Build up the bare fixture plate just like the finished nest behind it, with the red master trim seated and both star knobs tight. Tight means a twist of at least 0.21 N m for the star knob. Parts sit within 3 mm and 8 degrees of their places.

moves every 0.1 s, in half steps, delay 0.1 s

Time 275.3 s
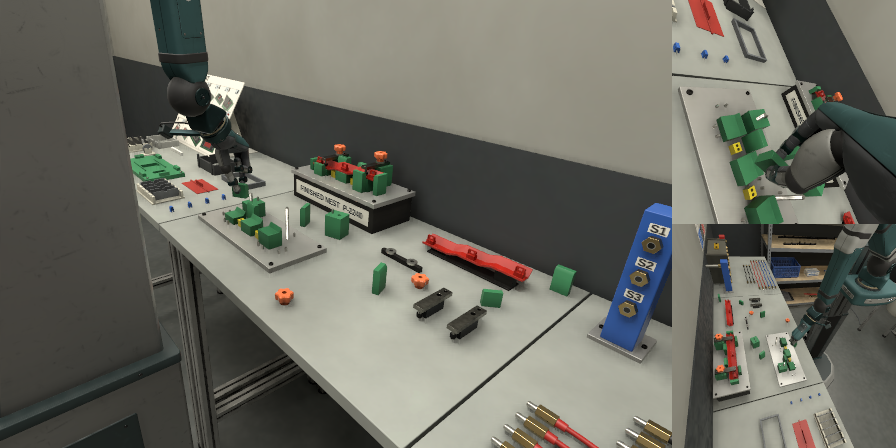C524 R445579481516599494535500594003t515533624i516557625m507545562e423440444

R492498507500498500500
hold
R498500501
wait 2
R500500500500500500500
hold
R498500501
hold
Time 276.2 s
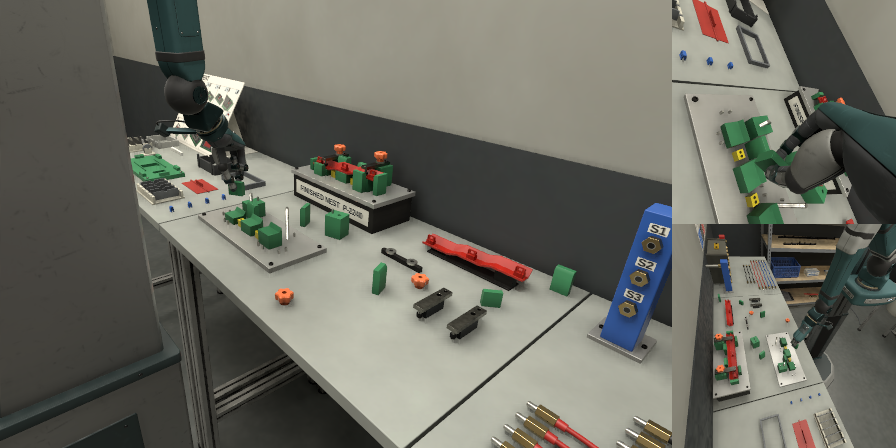C524 R444579482516599494534500594002t515533624i516557625m507545562e422440445

R500500500
hold
B503500503
B512500513
B526501527
R496500505 B540501541
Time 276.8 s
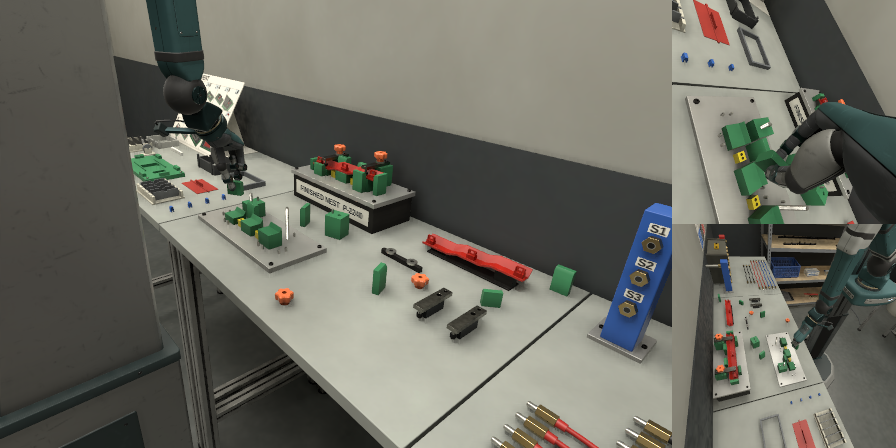C524 R441579484516599495532500595002t515533624i516557625m507545562e417440449

B551502552
R497500502 B559503561
B564504567
R497500499 B566504568
B565504566
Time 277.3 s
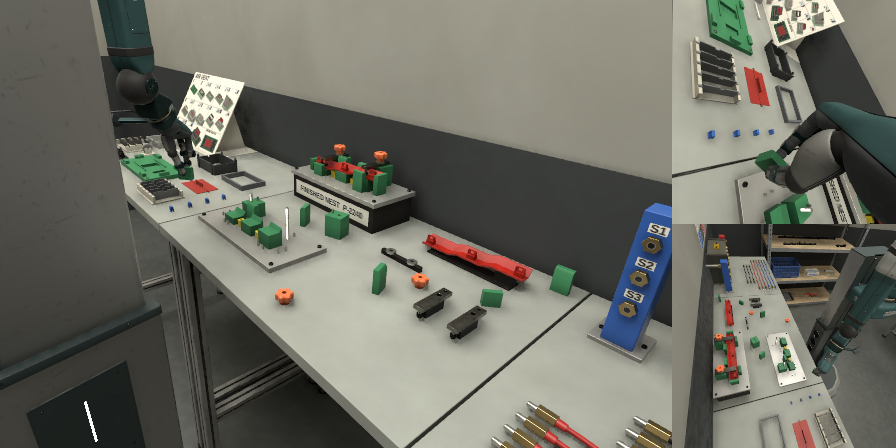C524 R392579514516599498510500600002t516533624i516557625m507545562e380440473

B561504562
B553503553
B543502542
B530501529
R503498498 B516501516
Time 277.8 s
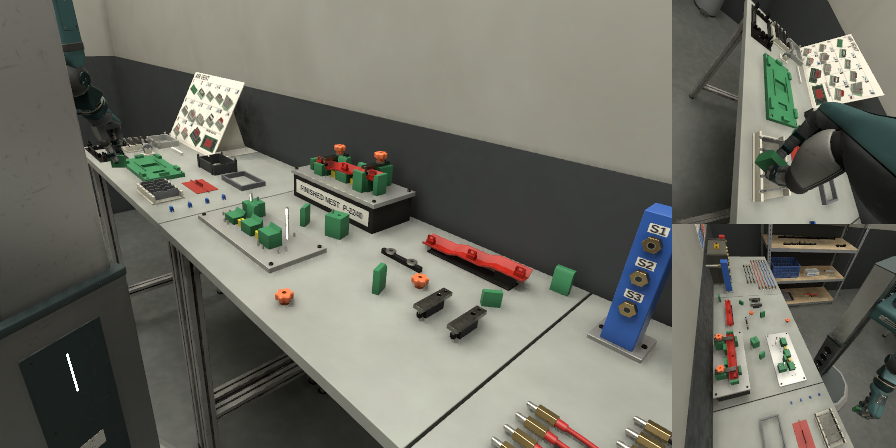C524 R352579529517599501493500600002t516533624i516557625m507545562e346440487

R506498499 B506501503
B502501490
B502501479
B504501469
B506500460
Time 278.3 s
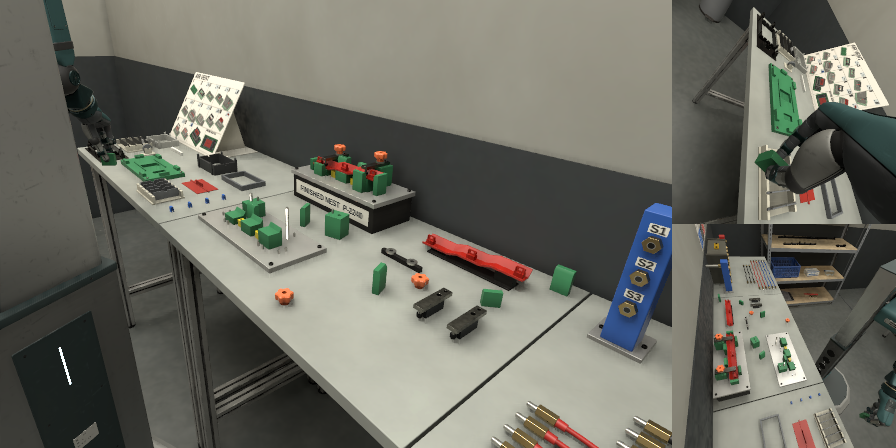C524 R352579530517599501495500600002t516533624i516557625m507545562e347440488

R502500499 B508500451
B509500442
B510500435
R500500500 B511500428
B511500423
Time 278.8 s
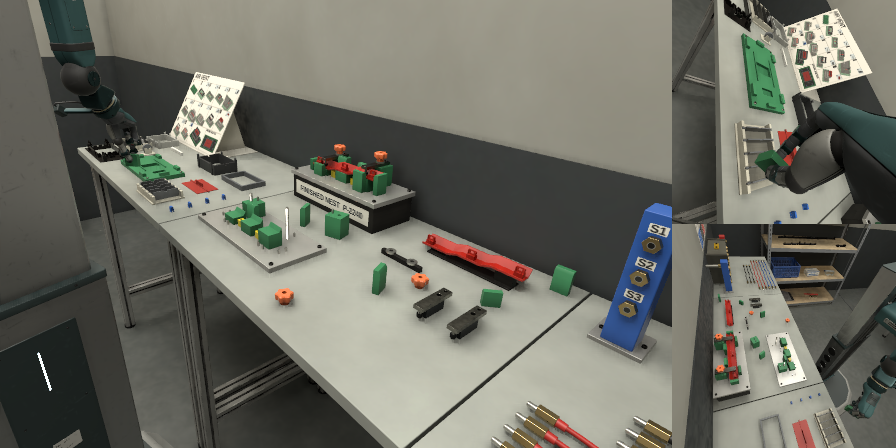C524 R371579530517599498514500599002t516533624i516557625m507545562e358440489

R502500499 B512500418
B513499415
B514499412
B514499411
B514499412
